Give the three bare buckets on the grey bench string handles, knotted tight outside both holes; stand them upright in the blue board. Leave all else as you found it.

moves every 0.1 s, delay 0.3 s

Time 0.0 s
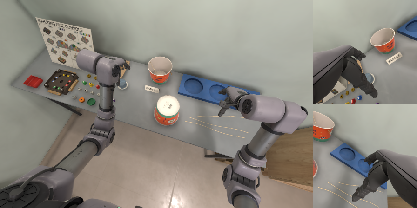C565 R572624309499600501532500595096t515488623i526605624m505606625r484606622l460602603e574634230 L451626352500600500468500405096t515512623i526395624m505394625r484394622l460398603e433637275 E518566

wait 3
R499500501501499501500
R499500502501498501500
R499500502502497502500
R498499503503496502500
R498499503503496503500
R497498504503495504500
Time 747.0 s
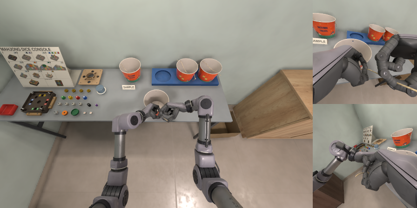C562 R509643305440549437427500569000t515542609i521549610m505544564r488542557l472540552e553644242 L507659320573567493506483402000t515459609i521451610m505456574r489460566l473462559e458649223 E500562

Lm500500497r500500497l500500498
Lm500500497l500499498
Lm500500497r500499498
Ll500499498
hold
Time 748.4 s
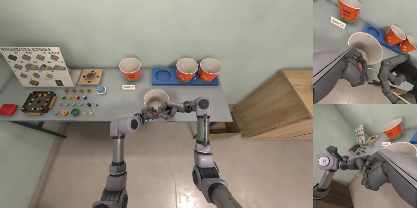C562 R505644310427529438441519578000t515542609i521549610m505544564r488542557l472540552e553644241 L502659320586549514541449425000t515459609i521451610m505456567r488459559l473461553e458650218 E500562

R506503510477506503500 L500502500475475476500
R506501509476506501500 L501501501475478474500
R506500509475507498500 L502500502475480472500
R506499508474507495500 L503500503475482471500
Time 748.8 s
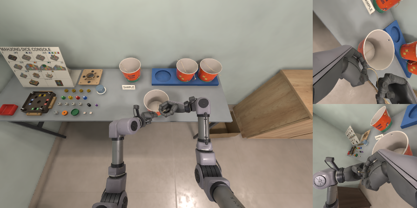C562 R506645315420505440447541574000t515542609i521549609m505544564r488542557l472540552e556643243 L501659320589530535541415466000t515459609i521451610m505456567r488459559l473461553e457650218 E500562

R507500506474506494500 L504500503474483471500
R508504505477506494500 L504499504472484474500
R508510503480506495500 L503499504468485477500
R507514501484505496500 L503500505465486480500
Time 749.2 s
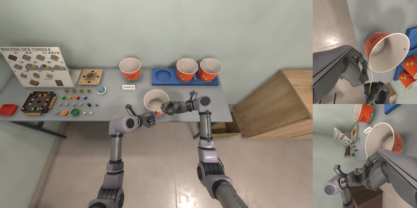C562 R509644319414488450457569558000t515542609i521549609m505544564r488542557l472540552e558642246 L502659322585509552505400508000t515459609i521451610m505456567r488459559l473461553e453650221 E500562

R506517500486505497500 L502501504464486482500
R504519500487507497500 L501500503463487484500
R500522498487508497500 L500499501463487485500
R494523497486509497500 L499498500464486487500
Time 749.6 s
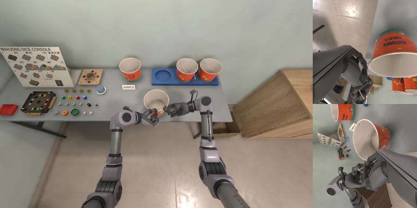C562 R511648320410483459465583543000t515542609i521549609m505544564r488542557l472540552e560642245 L503659324576511564474415546000t515459609i521451610m505456567r488459559l473461553e451649227 E500562

R491525497483511498500 L499498499464485490500
R490526494478512500500 L501498500467486496500
R490527491473513503500 L503498502470485502500
R491525488470514506500 L505499504471486506500
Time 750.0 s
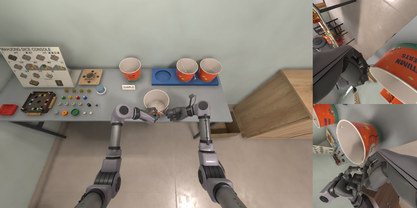C562 R510658320405480475473592529000t515542609i521549609m505544564r488542557l472540552e559644242 L502659325567532567447457573000t515459609i521451610m505456567r488459559l473461553e449647235 E500562

R490523487470513509500 L506499505471488507500
R487515489480510515500 L504500506469494503500
R485505494494506520500 L501500505469501496500
R483497498506503523500 L498500504471507490500
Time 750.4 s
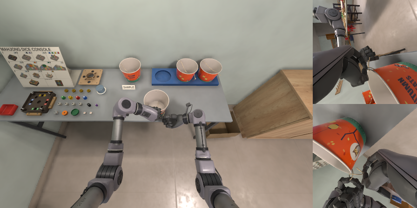C562 R506668317405470504470595496000t515542609i521549609m505544564r488542557l472540552e556647234 L503660325552563558432489572000t515459609i521451610m505456567r488459559l473461553e451644241 E500562

R483491500514502523500 L497501503473511486500
R486490501515502520500 L497501502478510487500
R489493501511501514500 L498501501485507490500
R494496500506500507500 L500502500492503495500
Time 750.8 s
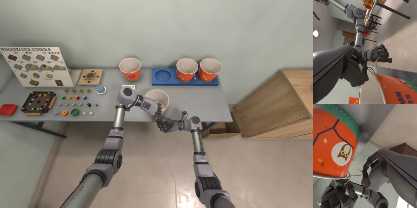C562 R500669315418444512443582493000t515542609i521549609m505544564r488542557l472540552e555648230 L504660326558577525436525572000t515459609i521451610m505456567r488459559l473461553e451635256 E500562

L500502499
hold
R501500500500500500500
L500500500500500500500
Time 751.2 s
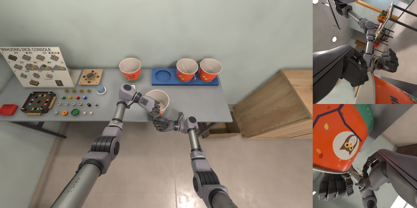C562 R497666315430429505429570505000t515542609i521549609m505544564r488542557l472540552e553647235 L504660326569572504446547570000t515459609i521451610m505456567r488459559l473461553e449625268 E500562

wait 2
R500499500501500500500
R499498499
R499495497503499498500
R499493496505499497500
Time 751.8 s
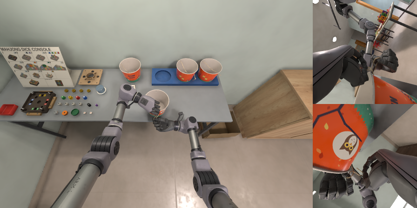C562 R497666315430429505429570505000t515542609i521549609m505544564r488542557l472540552e553646235 L503660325569572504446547570000t515459609i521451610m505456567r488459559l473461553e449625268 E500562

R499492496506499497500
R497492496505499497500
R495493498504499498500
R494496500
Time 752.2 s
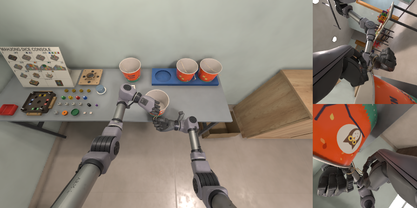C562 R496663313428430500431572508000t515542609i521549609m505544564r488542557l472540552e553647234 L503660325569572504446547570000t515459609i521451610m505456567r488459559l473461553e449625268 E500562

R495498501
R496499501
hold
hold
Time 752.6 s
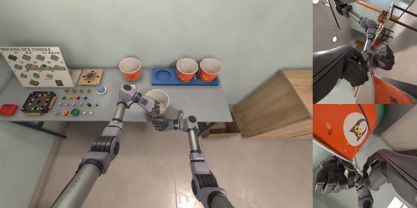C562 R494661313427432496432573511000t515542609i521549609m505544564r488542557l472540552e551647232 L503660325569572504446547570000t515459609i521451610m505456567r488459559l473461553e449625268 E500562

hold
R500500499501499499500 L500500500501499500500
R500501499503497498500 L500500500502498499500
R501501498505494497500 L500501500504497499500
R501500498508491495500 L500500500506496499500
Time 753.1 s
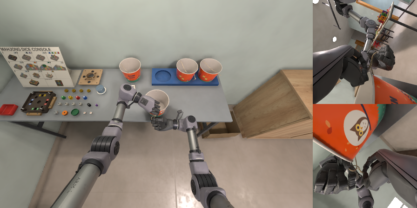C562 R494661313427432496432573511000t515542609i521549609m505544564r488542557l472540552e551647233 L503660325569572504446547570000t515459609i521451610m505456567r488459559l473461553e449625268 E500562

R501500498510490494500 L500500499507495499500
R500500500509490495500 L500500499507495499500
R500500501507492496500 L500500499506496499500
R500500503505495497500 L500500500504497499500
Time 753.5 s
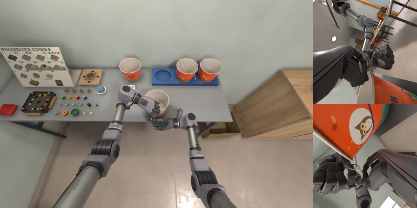C562 R494661311424436485435575511000t515542609i521549609m505544564r488542557l472540552e551646236 L504660326569571511444544570000t515459609i521451610m505456567r488459559l473461553e449628264 E500562

R500500503503498498500 L500500500502498500500
R499500503
hold
hold
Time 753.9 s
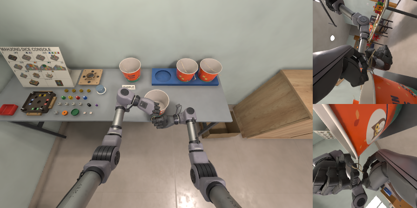C562 R494662311423443470438578512000t515542609i521549609m505544564r488542557l472540552e551643243 L504660326569569521440539570000t515459609i521451610m505456567r488459559l473461553e448633259 E500562

hold
R500500500499501501500
R500500501498503502500
R500500501495506503500
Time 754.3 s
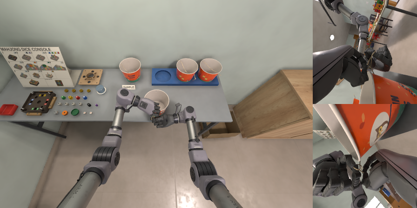C562 R494662312423444469439578512000t515542609i521549609m505544564r488542557l472540552e550642244 L503660326569569522440538570000t515459609i521451610m505456567r488459559l473461553e448633258 E500562

R499500502493509504500
R499499502492510505500
R500499503492510505500
R501499504494508504500 L500500500500501500500
